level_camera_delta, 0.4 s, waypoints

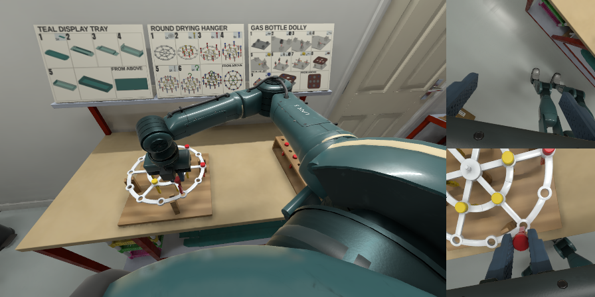R -147 387 293, -3 98 21, 99 0 12, 20. L -545 249 -27, 0 100 0, 79 0 61, 110. Base. Head -37 42. Camera 1411, 0 67 75, 100 0 0

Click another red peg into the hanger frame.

R502525501500500500480 L500500500 B500500500 E500500
